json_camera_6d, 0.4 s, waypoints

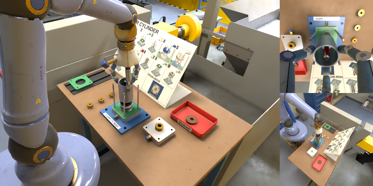R -50 -42 792, -2 77 64, -18 -63 75, 52, tips 0 -37 147, 32 19 147, -25 15 147. Base. Camera 646, 3 -77 -64
{"arm": {"position": [-0.050, -0.042, 0.792], "rotation": [-0.983, 0.099, -0.155, -0.182, -0.631, 0.754], "gripper": 0.052, "thumb": [0.000, -0.037, 0.147], "index": [0.032, 0.019, 0.147], "middle": [-0.025, 0.015, 0.147]}, "base": [0.000, 0.000, 0.000]}

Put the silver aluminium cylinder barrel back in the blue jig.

{"arm": {"position": [-0.051, -0.035, 0.797], "rotation": [-0.983, 0.099, -0.154, -0.182, -0.632, 0.753], "gripper": 0.038, "thumb": [0.000, -0.029, 0.146], "index": [0.025, 0.016, 0.146], "middle": [-0.015, 0.006, 0.143]}, "base": [0.000, 0.000, 0.000]}
